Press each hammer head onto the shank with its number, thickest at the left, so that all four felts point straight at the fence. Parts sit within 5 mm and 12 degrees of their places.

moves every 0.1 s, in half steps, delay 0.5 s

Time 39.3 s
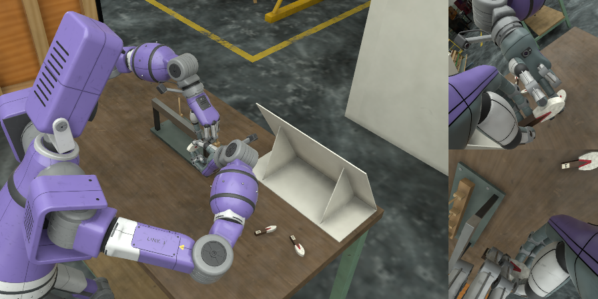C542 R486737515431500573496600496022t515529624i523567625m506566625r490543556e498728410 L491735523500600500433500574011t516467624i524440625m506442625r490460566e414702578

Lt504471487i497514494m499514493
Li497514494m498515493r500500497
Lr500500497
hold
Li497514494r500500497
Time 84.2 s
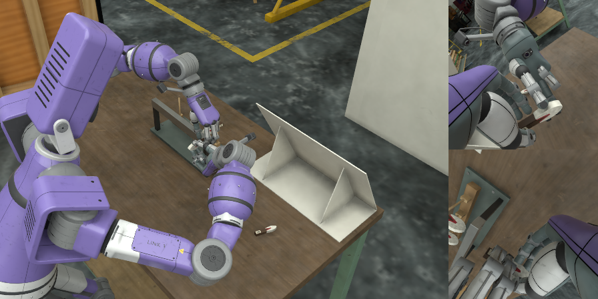C542 R486737515432502574502600499016t515531624i524563625m506562625r490543556e498731410 L491735523500600500433500574020t515471624i524436625m506435625r490459566e414701578

Rt501513496m500492496 Lt500499500i499500500m500504500
Lt500500499i499500499m500505500
Lt501493498i499505498m500502499
Rt500514496m499493497 Lt502480493i498511496m500506496r500500498
Ri499493498 Lt503470488i497516495m499510494r500500497
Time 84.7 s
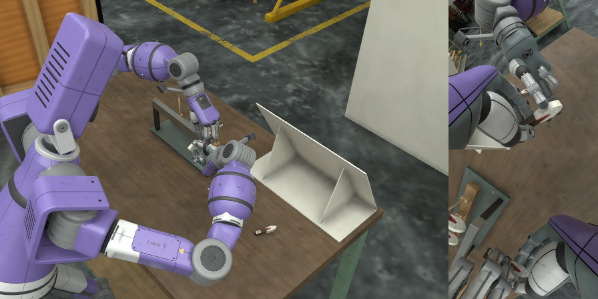C542 R486737515432502574502600499016t515531624i524563625m506562625r490543556e498731410 L491735523500600500433500574009t515466625i524442626m506441625r490459566e414701578

Rt500515496 Lt504469486i497517494m499513493
Li497517493r500500497
Rt500507498i499497499m500496498 Lr500500497
Rt501500500i500499500m500499500
Rt500499500i500501500m500501500 Lr500500497
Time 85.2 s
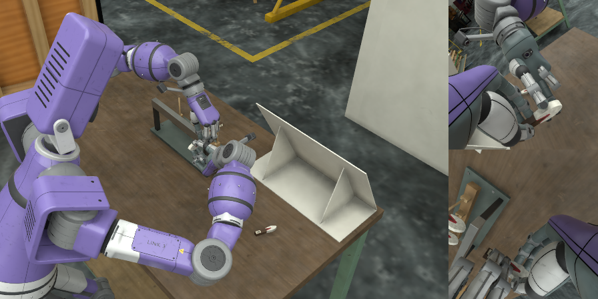C542 R486737515432502574502600499016t515531624i524563625m507561624r490543556e498731410 L491735523500600500433500574006t515464624i523443625m507443625r490459565e414701578

Rt500498500i500502500m500501500
Rt500498500i500502500m500502500
Rt500497500i500503500m500502500 Lr500499497
Rt500493500i500507500m500509500r500499504
Rt500493500i500507500m500508500r500498506
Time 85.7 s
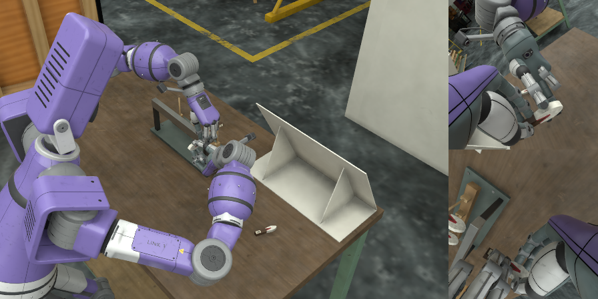C542 R486737515432502574502600499018t515530624i524563625m506563625r490543556e498731410 L491735523500600500433500574004t515463624i524444626m507444625r490459561e414701578

Rr500498508 Lr500499499
hold
Rr500500504
hold
Rr500500502
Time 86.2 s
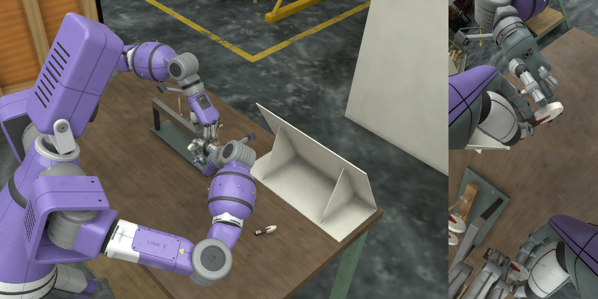C542 R486737515432502574502600499030t515525624i524569625m506569625r490542558e498731410 L491735523500600500433500574004t515463624i524444626m507443625r490458557e414701578

hold
R505500489
R515500472
R526500457
R531500451
R532500455498498498500 L497500514
R531500463496494496500 L492500539
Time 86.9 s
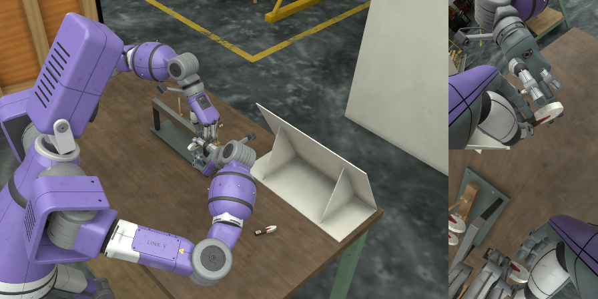C542 R486737515432502574502600499037t515521624i524573625m506573625r490540566e498731410 L491735523500600500433500574004t515463624i524444626m507443625r490458556e414701578

R528500473495490494500 L485500570
R524502480495486492500 L477500593e452504519
R524504482493484489500 L476502607500500502500i496517492r500499500
R523504484493480487500 L478502605
R521504486491478487500 L479504598
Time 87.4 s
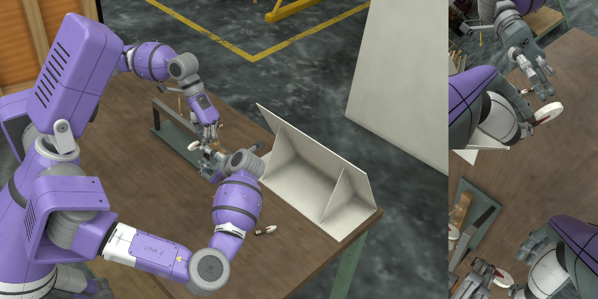C542 R492737506432503574502600499037t515521624i524573625m506573625r490540566e497731403 L491735524500600500433500574004t515463624i524444626m507443625r490458556e413701578

R519506486491476485500 L481504596500500502500
R517506488490474483500 L482504590e482500504
R517506490490472481500 L484506586500502502500
R515506493490470479500 L486506582
R515510493488470479500 L487512578
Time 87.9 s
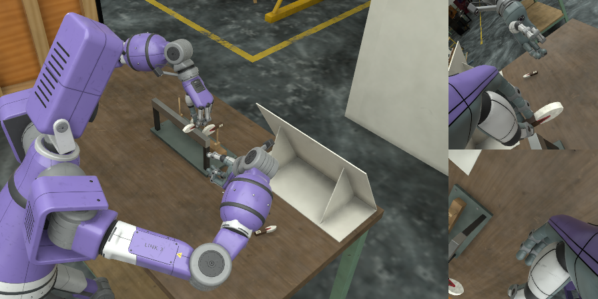C542 R498738500424512564511599494037t515521624i524573625m506573625r490540566e498727405 L486735546499600500433500574004t515463624i523444626m507444625r490457556e403703582

R513506493490470479500 L491508571502500502500
R513506493490468477500e510460525 L494510567502502504500
R513508493492468477500e510450519 L496512561e518496496
R515508493492468477500e506452520 L496514559
R513504493494468476500e502454518 L497518551500500502500
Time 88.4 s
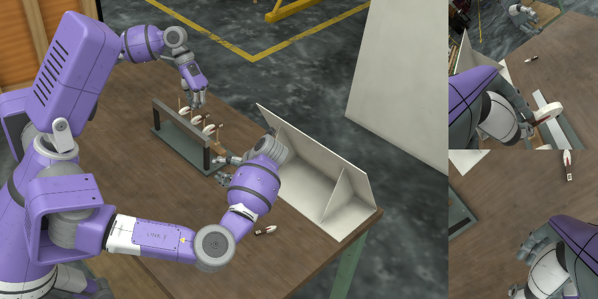C542 R503740496415529544527596491037t515521624i524573625m506573625r490540566e500721413 L481736569498600499434499575004t515463624i523444626m507444625r490457556e398705583

R511510493494468476500 L498544538
R513508491494468476500 L499548528
R515508491496468478500 L500540518
R515506491498470478500 L501524510502500500500
R515508491498470480500
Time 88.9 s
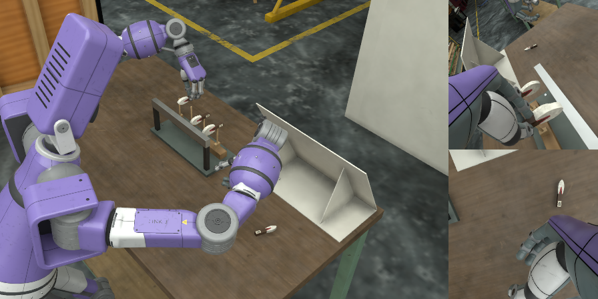C542 R506743493414548516548588494037t515521624i524573625m506573625r490540566e502711420 L479739586497600500435498576004t515463624i523444626m507444625r490457556e401705582

R517510490500470480500
R517510492502472482500e499488494
R517510492504472482500
R517510492504474482500 Lt506471487i497518492
R517512492504474484500
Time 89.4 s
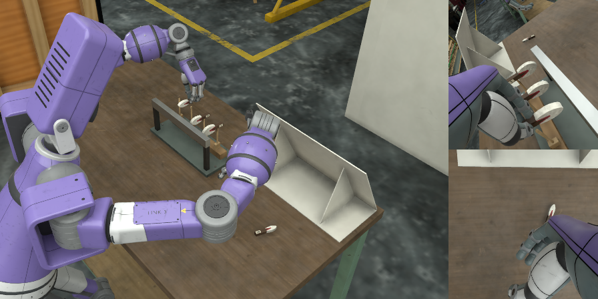C542 R510745490424564491564576506037t515521624i524573625m506573625r490540566e502706423 L479748593495600500435497576004t515463624i523444626m507444625r490457556e403708582

R519510492505474485500
R519510492507474485500
R522512494509474485500
R520512494509474487500
R520512494509474489500
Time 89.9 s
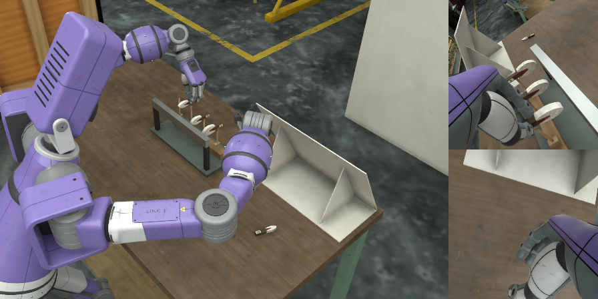C542 R515749487440576475572565525037t515521624i524573625m506573625r490540566e502704422 L479749593495600500435497576004t515463624i524445626m507444625r490457556e403708582

R520512494509474489500
R520512494511474489500
R518514494511474491500
R520514494511474491500
R520514494511474493500
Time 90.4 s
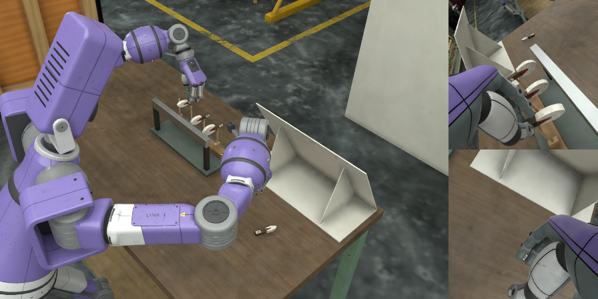C542 R521752485457585468571553546037t515521624i524573625m506573625r490540566e502706418 L479749593495600500435497576004t515464624i527446625m507443625r490457556e403708582

R518514496511474493500
R516514496512474495500
R516514496512474495500 Lt507470486
R516516495512474497500 Li493518491
R514516497512474497500
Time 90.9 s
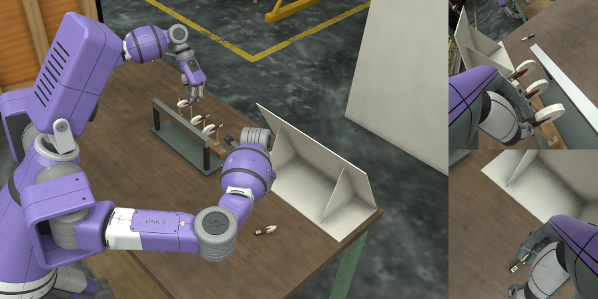C542 R527755483473591468563542566037t515521624i524573625m506573625r490540566e502708412 L479748593495600500435497576004t515464624i527446625m507443625r490457556e403708582

R514516497512474497500
R514516499512472497500 Lt504470486i500519492m499509496
R514516499512472499500 Lt501470486m499506498
R514518499512472499500
R514518499512472499500 Lt499471486i500521490m500506496
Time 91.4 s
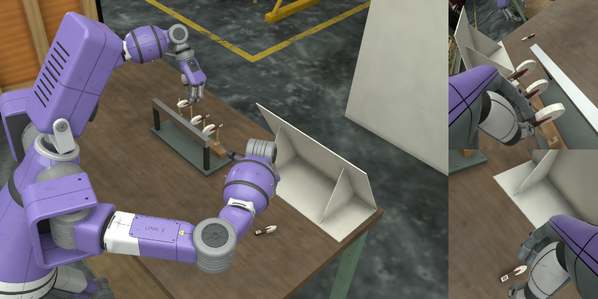C542 R531759483484595472547532582037t515521624i524573625m506573625r490540566e501712407 L479749593495600500435497576004t516464624i525445625m507444625r490457556e403708582

R514518499510472499500
R514518499510472499500
R514518501510472499500
R514520501512472499500 Lt500472487
R512520501512470501500
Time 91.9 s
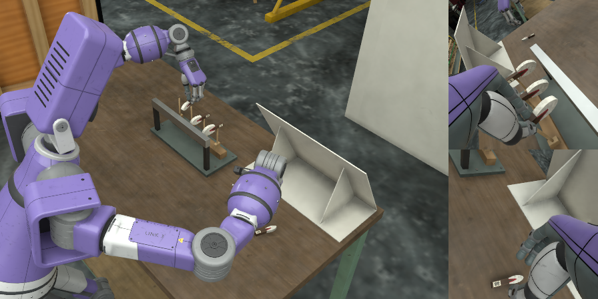C542 R535763483492597479526522594037t515521624i524573625m506573625r490540566e500716405 L479749593495600500435497576004t519463624i520443626m506446624r490457556e403708582

R512520501510470501500 Lt499472487
R512520503510470499500
R512520501510472499500
R512520501510472501500 Lt499472487i502521490m499508497
R510518501510474501500
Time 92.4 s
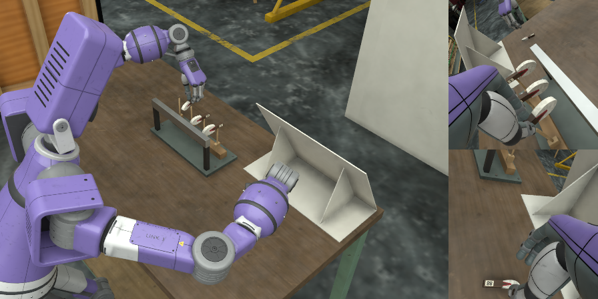C542 R539768483497599487501513599037t515521624i524573625m506573625r490540566e500721406 L479749593495600500435497576004t518463624i517443625m506446624r490457556e403708582

R510518503508476499500
R508514503506482497500 Li496514494m499514493
R504510502504486500500 Lt508472488i496510495m499516491
R502506502504492500500
Lt511473488i497513494m500517491
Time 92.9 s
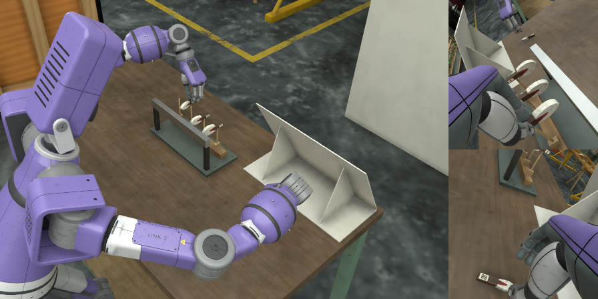C542 R542773483499600496475503597037t515521624i524573625m506573625r490540566e500725412 L479748593495600500435497576004t515463624i519444625m506444624r490457556e403708582

hold
hold
L498502500500496498500i498516493m499514493
L498506500500492496500
L496508500497486492500
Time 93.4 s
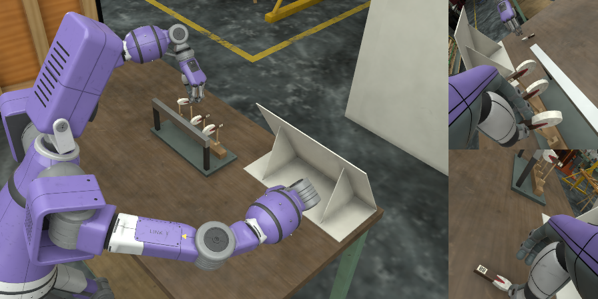C542 R544776484499600502461498592037t515521624i524573625m506573625r490540566e500726418 L479749593495600500435497576004t509463623i524447625m505441626r490457556e403708582

L496510498497482490500
L496512498497478488500
L496510498499480488500t508471488
L496510500499482490500
L496508500499484490500
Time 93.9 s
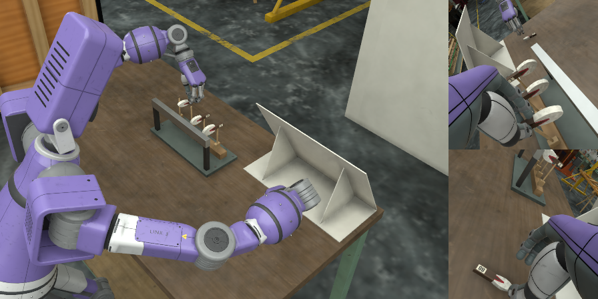C542 R544776484499600502461498592037t515521624i524573625m506573625r490540566e500726418 L479749593497600500433498574004t512463624i525446625m505442625r490457556e402708582

L498508500497488492500
L498504500497492494500
hold
hold
hold
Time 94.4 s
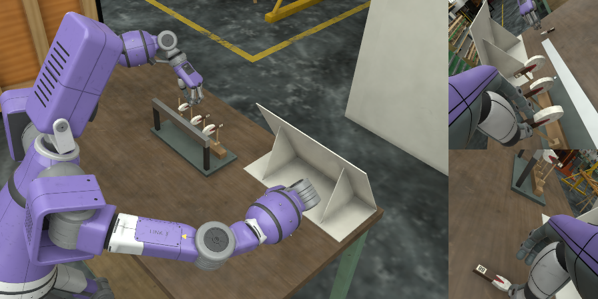C542 R544776484499600502461498592037t515521624i524573625m506573625r490540566e500726418 L478751592506600499422505562004t513464624i526446625m505443625r490457556e391711584

L502500502t508470486i494516492
L502502502
L502502502
L502504500
L500506500
L500508500
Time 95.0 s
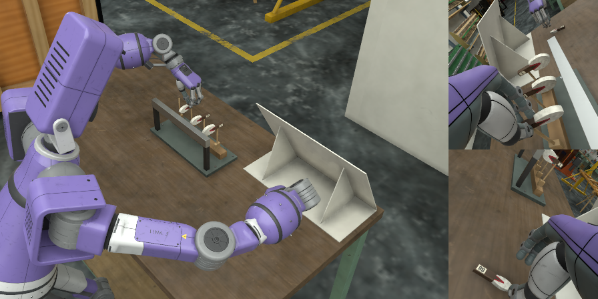C542 R544776484499600502461498592037t515521624i524573625m506573625r490540566e500726418 L478753592510599498418509557004t514464624i526446625m505443625r490457556e387712584

hold
Lt506471487i495518492
hold
hold
L502502500502506502500t502473488m501506497
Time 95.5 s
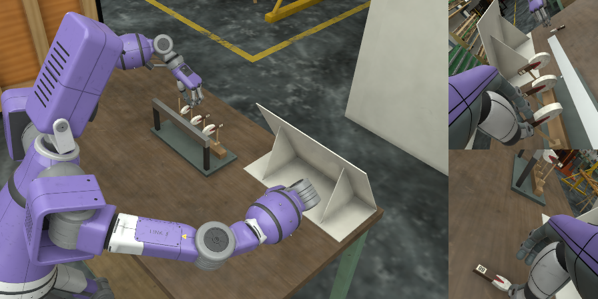C542 R544776484499600502461498592037t515521624i524573625m506573625r490540566e500726418 L478753593510600498418509557004t515464624i524445625m505444625r490457556e388712584

L502502500502510504500t499475489i504518492m501504498
L502502500500516504500t498477491i504517493m501503499
L502502500500522504500t497478492i502517493m500503499
L502502498503524506500t499479492i498515494m500506497
L502504500503524506500t502479492i498513494
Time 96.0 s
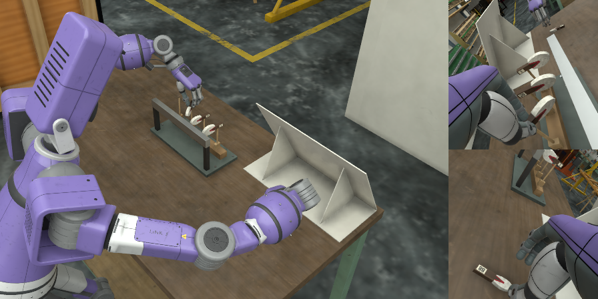C542 R544776484499600502461498592037t515521624i524573625m506573625r490540566e500726418 L478754593510600498418509557003t519464624i516444625m504448623r490457556e387712584

L502504500503520506500t503479492i498512495
L502504500503518506500t504480492
L500504500502514504500i498511495
L500504500500508502500
L500504500500504502500
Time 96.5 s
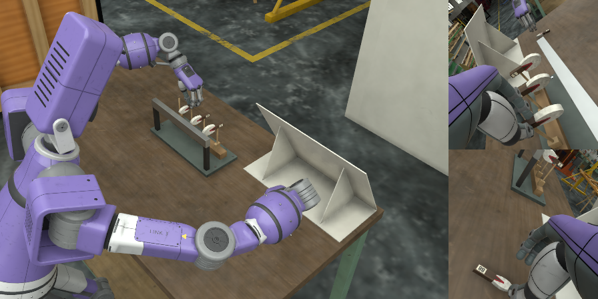C542 R544776484499600502461498592037t515521624i524573625m506573625r490540566e500726418 L478754593506600498427506569005t514465625i523446625m506443625r490457556e394712583

R500500500
hold
Lt504480494i497510496
hold
L500504502500494500500
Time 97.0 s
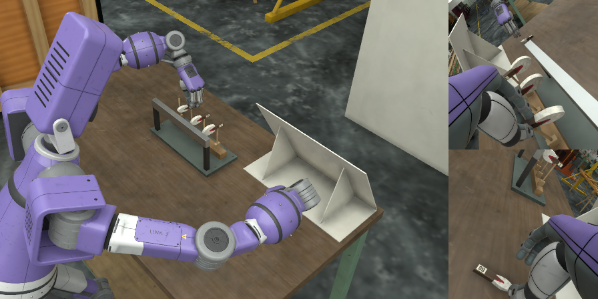C542 R544776484499600502461498592037t515521624i524573625m506573625r490540566e500726418 L479754593503600499438502578005t514465624i524446625m506443625r490457556e400712582

L500504502500490500500e486494505
Re504496498 L500504502500484500500
L500506500500480500500t504480492
L500504500500480500500
L500506500500482500500
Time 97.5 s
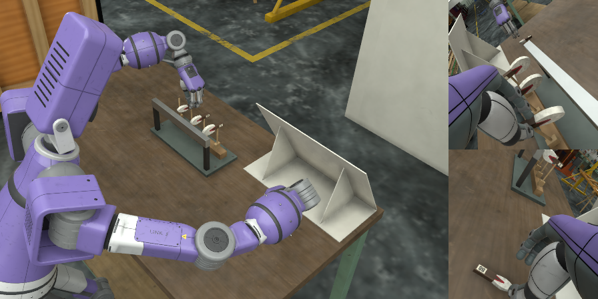C542 R544776484499600502461498592037t515521624i524573625m506573625r490540566e500726418 L479754593502600499438502579005t514465625i523446625m506443625r490457556e401712582

L500506500500486500500
L498506500500490500500
hold
hold
L500508500
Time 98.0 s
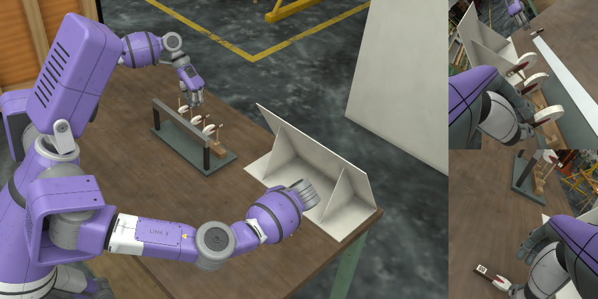C542 R544776484499600502461498592037t515521624i524573625m506573625r490540566e500726418 L479754593502600500428502569005t514465625i523446625m506443625r490457556e396711583

L500510500
L500512502
L500514502
L500516500
L500518500
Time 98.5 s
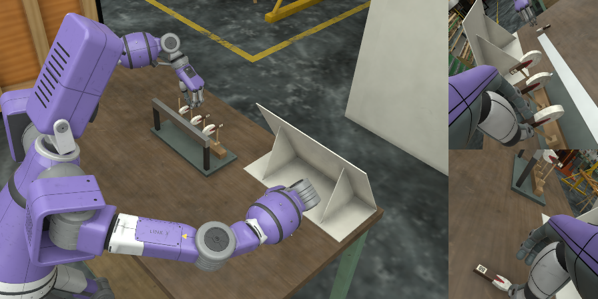C542 R544776484499600502461498592037t515521624i524573625m506573625r490540566e500726418 L479754593502600500424502565005t515465624i523446625m506443625r490457556e394711584

L498520500
hold
L500514500
hold
hold
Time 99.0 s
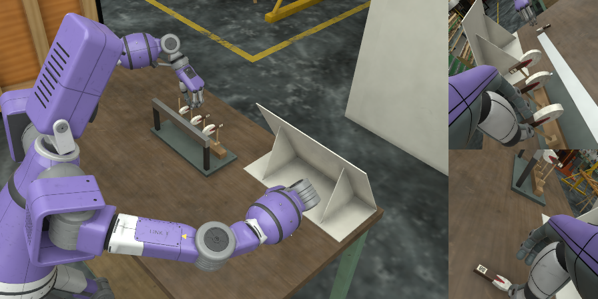C542 R544776484499600502461498592037t515521624i524573625m506573625r490540566e500726418 L479755593503600500424502565005t515465624i523446625m506444624r490457556e394711584

L498516500
L498518500
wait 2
L500514502
L498510502
L498506500
L498502500
L500500500
L500498500
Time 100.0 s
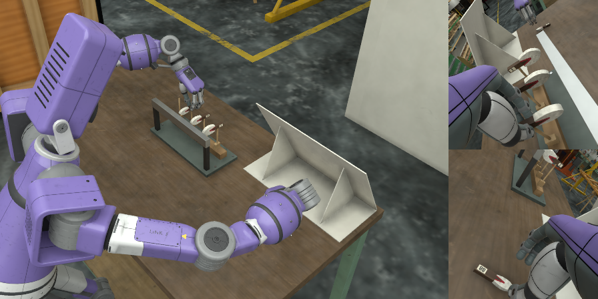C542 R544776484499600502461498592037t515521624i524573625m506573625r490540566e500726418 L479756593503600500424502565005t514465624i523446625m506444624r490457556e394712584

hold
hold
hold
Rt500502500i500499500m500499500 Lt502490497i499506498m500503499
Rt500507499i500497499m500497499r500500499 Lt499500500i500501500m500501500
